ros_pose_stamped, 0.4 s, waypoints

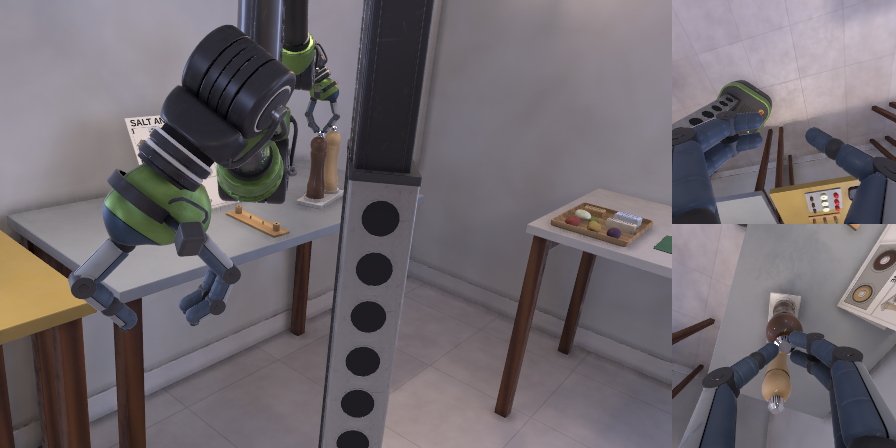R 7 -784 251, 1 1 -100, 99 -17 1, 11, tips 0 -15 145, 12 14 147, -12 14 146. L 119 550 313, 0 0 -100, 87 50 0, 42, tips 0 30 129, 12 -29 131, -12 -29 131. Base. Camera -26 1031 605, -2 -94 -35, -100 -1 9
right_pose: {position: {x: 0.0072, y: -0.7841, z: 0.2514}, orientation: {x: -0.764, y: -0.645, z: -0.005, w: 0.000}}
right_gripper: {position: 0.0115}
right_thumb: {thumb_x: 0.0000, thumb_y: -0.0147, thumb_z: 0.1450}
right_index: {index_x: 0.0115, index_y: 0.0142, index_z: 0.1471}
right_middle: {middle_x: -0.0115, middle_y: 0.0137, middle_z: 0.1461}
left_pose: {position: {x: 0.1186, y: 0.5505, z: 0.3134}, orientation: {x: 0.501, y: 0.865, z: 0.000, w: 0.000}}
left_gripper: {position: 0.0416}
left_thumb: {thumb_x: 0.0000, thumb_y: 0.0301, thumb_z: 0.1294}
left_index: {index_x: 0.0115, index_y: -0.0287, index_z: 0.1308}
left_middle: {middle_x: -0.0115, middle_y: -0.0286, middle_z: 0.1307}
base: {forward: 0.0000, left: 0.0000, turn_left: 0.000}

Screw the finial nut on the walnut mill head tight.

right_pose: {position: {x: 0.0078, y: -0.7836, z: 0.2535}, orientation: {x: -0.363, y: -0.932, z: -0.005, w: 0.000}}
right_gripper: {position: 0.0123}
right_thumb: {thumb_x: 0.0000, thumb_y: -0.0156, thumb_z: 0.1461}
right_index: {index_x: 0.0115, index_y: 0.0140, index_z: 0.1471}
right_middle: {middle_x: -0.0115, middle_y: 0.0137, middle_z: 0.1470}
left_pose: {position: {x: 0.1189, y: 0.5514, z: 0.3128}, orientation: {x: 0.501, y: 0.865, z: -0.001, w: 0.001}}
left_gripper: {position: 0.0417}
left_thumb: {thumb_x: 0.0000, thumb_y: 0.0301, thumb_z: 0.1293}
left_index: {index_x: 0.0115, index_y: -0.0285, index_z: 0.1308}
left_middle: {middle_x: -0.0115, middle_y: -0.0283, middle_z: 0.1307}
base: {forward: -0.0001, left: -0.0002, turn_left: 0.000}
